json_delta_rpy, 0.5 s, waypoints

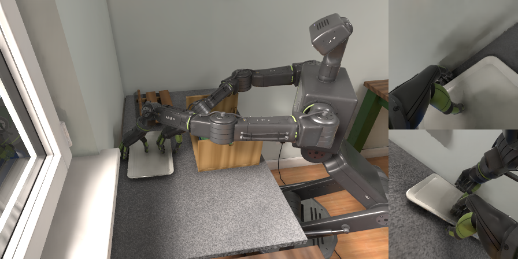R 585 216 20, 16 13 -98, 89 41 20, 32, tips 15 23 125, 21 71 125, 4 70 125, -13 71 122, -27 73 109. L 717 260 19, -7 -4 -100, -91 -41 8, 70, tips 15 -4 124, 21 -89 126, 4 -89 125, -13 -90 121, -28 -91 108. Base. Camera 228 1019 763, 23 -77 -59, -96 -28 -1

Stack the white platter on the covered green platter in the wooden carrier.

{"right": {"position": {"x": 16.2, "y": 8.0, "z": 10.0}, "grip": 0.29, "thumb": {"thumb_x": -0.3, "thumb_y": 0.8, "thumb_z": -0.6}, "middle": {"middle_x": -0.1, "middle_y": 0.7, "middle_z": 0.9}, "ring": {"ring_x": 0.0, "ring_y": 0.1, "ring_z": 0.0}, "little": {"little_x": -0.6, "little_y": -0.8, "little_z": 0.6}}, "left": {"position": {"x": -12.1, "y": -4.6, "z": 8.9}, "rotation": {"roll": 0.2, "pitch": -0.1, "yaw": 0.0}, "grip": 0.66, "thumb": {"thumb_x": 0.5, "thumb_y": -6.9, "thumb_z": 0.9}, "index": {"index_x": 0.1, "index_y": 3.0, "index_z": 0.3}, "middle": {"middle_x": 0.0, "middle_y": 2.4, "middle_z": 0.1}, "little": {"little_x": 0.0, "little_y": 5.0, "little_z": 1.0}}}
